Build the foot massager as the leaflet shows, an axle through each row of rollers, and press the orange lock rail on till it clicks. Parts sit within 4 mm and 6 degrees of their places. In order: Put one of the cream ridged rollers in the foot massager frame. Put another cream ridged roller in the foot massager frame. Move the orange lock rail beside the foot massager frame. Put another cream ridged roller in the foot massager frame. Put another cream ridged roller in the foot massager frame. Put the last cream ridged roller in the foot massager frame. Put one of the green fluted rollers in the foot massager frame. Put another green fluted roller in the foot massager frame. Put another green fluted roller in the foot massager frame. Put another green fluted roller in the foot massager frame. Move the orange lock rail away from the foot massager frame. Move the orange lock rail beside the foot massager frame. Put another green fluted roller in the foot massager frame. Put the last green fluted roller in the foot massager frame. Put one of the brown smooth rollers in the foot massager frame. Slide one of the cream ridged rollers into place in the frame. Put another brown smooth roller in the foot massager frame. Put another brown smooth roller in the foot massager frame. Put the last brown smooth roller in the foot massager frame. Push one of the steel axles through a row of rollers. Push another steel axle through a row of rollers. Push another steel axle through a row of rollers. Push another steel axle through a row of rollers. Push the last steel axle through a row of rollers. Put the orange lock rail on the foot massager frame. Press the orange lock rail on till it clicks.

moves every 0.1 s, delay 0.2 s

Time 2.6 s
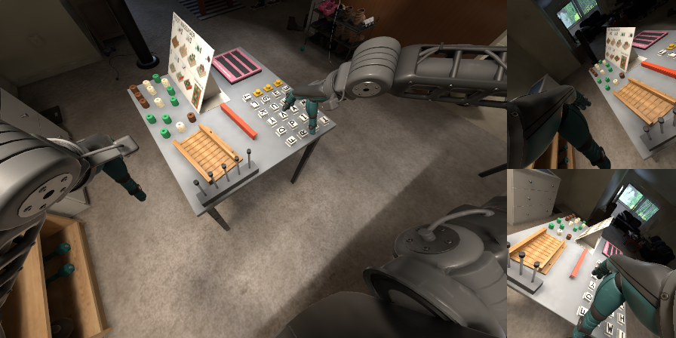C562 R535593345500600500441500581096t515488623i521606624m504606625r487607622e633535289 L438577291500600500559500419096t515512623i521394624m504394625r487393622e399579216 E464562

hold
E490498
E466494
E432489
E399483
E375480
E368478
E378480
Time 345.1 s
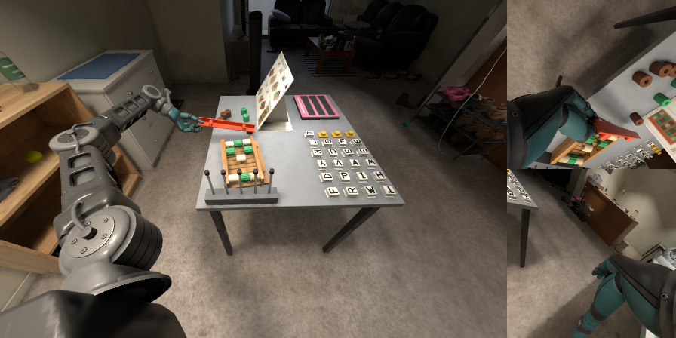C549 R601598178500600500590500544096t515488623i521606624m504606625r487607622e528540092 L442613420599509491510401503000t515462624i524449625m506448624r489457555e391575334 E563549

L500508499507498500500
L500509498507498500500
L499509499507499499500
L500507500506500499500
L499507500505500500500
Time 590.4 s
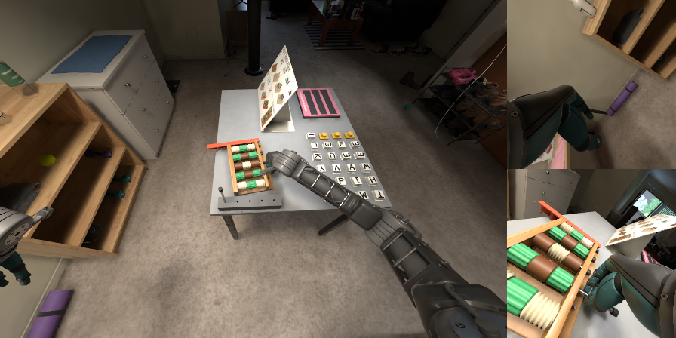C557 R522659351501600500483500598006t515535624i524556626m506557626r489543556e600622274 L351623245502587451600502507021t515479624i515428625m507456574r490459566e373561181 E480557

Rr501497507
Rr501498506
R504501501t501498500i500502500m500502500r500499505
R510501502r500500503
R517501503500499501500t500497500i500503500m500503500e516493497
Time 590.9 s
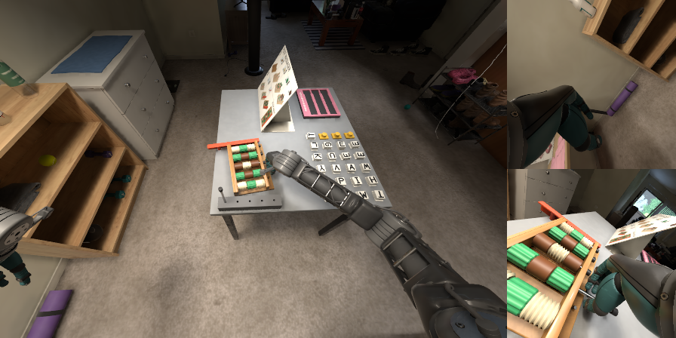C557 R522659351501600500483500598018t515530624i524563626m506563626r490540563e600622274 L351623245502587451600502507021t515479624i515428625m507456574r490459566e373561181 E480557

R523501503500498501500t500498500
R527501504
R527501504
R526500505
R526500506
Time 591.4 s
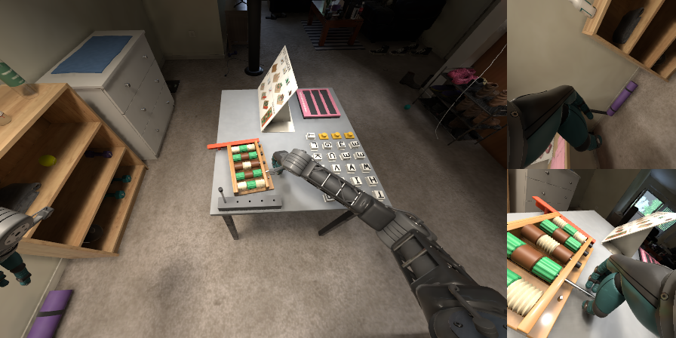C557 R531660353500600500481500598024t515527624i524566626m506566626r490540565e608619272 L351623245502587451600502507021t515479624i515428625m507456574r490459566e373561181 E480557

R524500506
R521500505
R514501501t500505500i500494500m500494500
R507500498
R502500496t500505500i500493500m500494500
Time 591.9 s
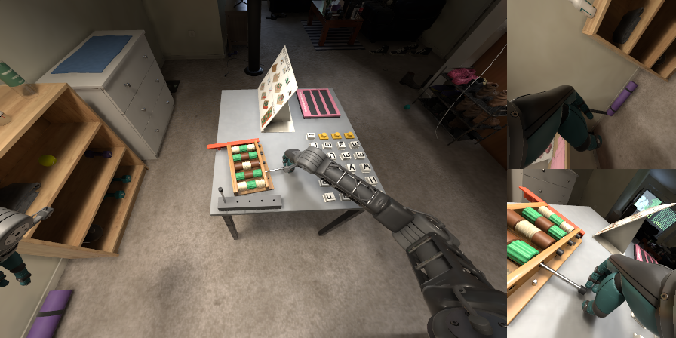C557 R543660355500600500481500598024t515527624i524566626m506566626r490540566e616615269 L351623245502587451600502507021t515479624i515428625m507456574r490459566e373561181 E480557

Rt500504500m500496500
R500500499t500503499i500497499m500498499
Rt500507498i499495498m500496498r500500498
Rt500504500i500494500m500495500r500500501
Rt500502501i500497501r500500501
